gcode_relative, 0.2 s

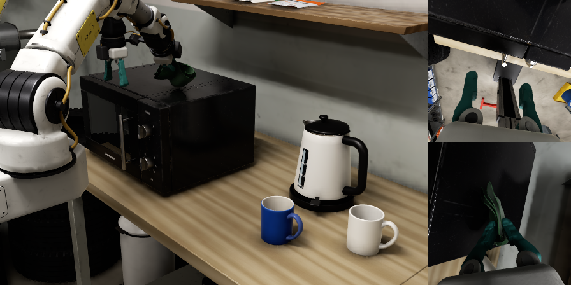R 611 194 1215, 58 46 -68, 53 42 74, 4. L 467 255 1184, 0 0 -100, 0 -100 0, 72. Camera -245 -1017 1552, 60 71 -36, 77 -64 0

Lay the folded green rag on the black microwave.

T1 G91 G1 X-14.2 Y-11.4 Z-17.7 A-2.1 B2.5 C0.0 S0.0
